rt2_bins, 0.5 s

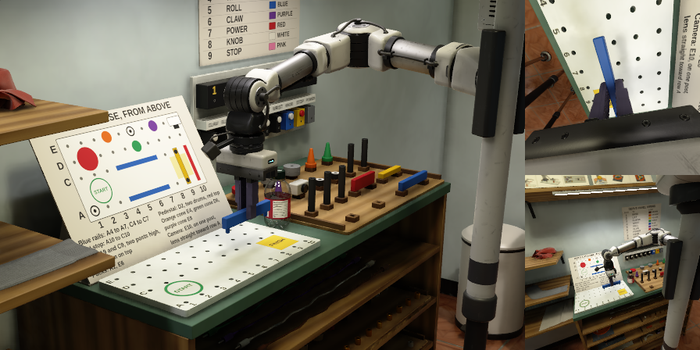R 455 440 92, -1 0 -100, 90 43 -1, 11. Base. Camera -830 1109 568, 85 -46 -27, -48 -88 1

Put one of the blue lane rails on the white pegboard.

0 115 175 97 127 129 130 255 128 128 128
